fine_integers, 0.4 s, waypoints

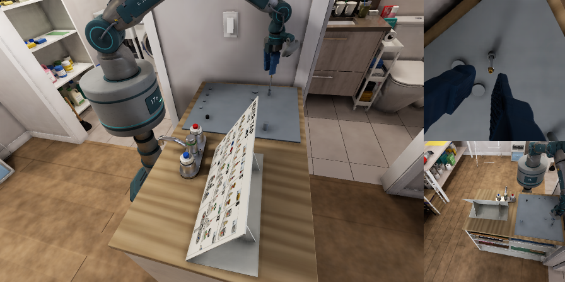R 710 205 147, 0 -1 -100, 61 -79 0, 23. Base. Camera 694 -761 615, -23 68 -70, 97 24 -8
70965,20465,14670,29704,10062,-6,2347,0,0,0

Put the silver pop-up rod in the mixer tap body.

71903,20917,10851,29705,10059,-4,2347,1,9,-2
